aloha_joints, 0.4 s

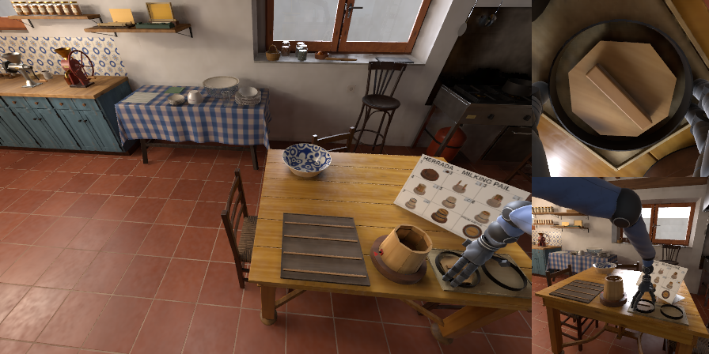R joints 73 47 -104 58 -61 4 -46, 841 -590 823, 0 1 -100, -86 50 0, 152, tips 0 -89 176, 15 88 178, -15 86 178. Torso joints 915. Base. Camera 137 20 1738, 70 27 -66, 35 -94 -1
[1.268, 0.819, -1.812, 1.011, -1.060, 0.063, -0.808, 1.00, 0.000, -0.089, 0.176, 0.015, 0.088, 0.178, -0.015, 0.086, 0.178, 0.915, 0.000, 0.000, 0.000]

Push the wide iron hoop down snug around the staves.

[1.268, 0.818, -1.812, 1.008, -1.061, 0.065, -0.809, 0.89, 0.000, -0.071, 0.182, 0.015, 0.073, 0.182, -0.015, 0.072, 0.182, 0.914, 0.000, 0.000, 0.000]
